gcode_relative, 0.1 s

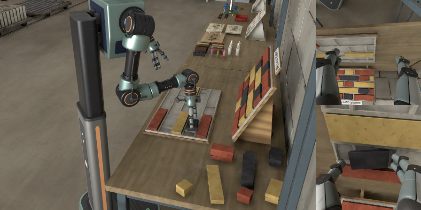R 346 -245 913, 4 -14 -99, 56 82 -10, 108, tips 0 -64 145, 12 62 146, -12 62 146. L 422 271 1033, 36 -40 -85, 74 67 0, 126, tips 0 75 145, 12 -74 147, -12 -74 147. Base. Camera -431 -1476 1791, 37 79 -48, 91 -42 0

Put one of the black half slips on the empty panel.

T1 G91 G1 X0.5 Y0.2 Z-2.3 A0.0 B0.0 C0.0 S108.9
